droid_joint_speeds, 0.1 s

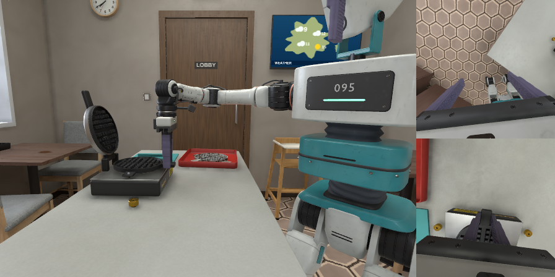R joints 85 82 -80 102 -90 94 63, 402 -463 78, 0 -1 -100, 68 73 0, 30. L joints 131 21 -95 62 -60 115 -134, 475 157 387, 0 0 -100, 0 -100 0, 128. Torso joints 332. Base. Camera 829 217 290, -67 -73 -15, -74 67 1

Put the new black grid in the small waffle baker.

[-0.03, 0.00, -0.01, -0.03, 0.00, -0.03, -0.03, 1.00, 0.00, 0.00, 0.00, 0.00, 0.00, 0.00, 0.00, 0.00, 0.000, 0.000, 0.000, 0.00]
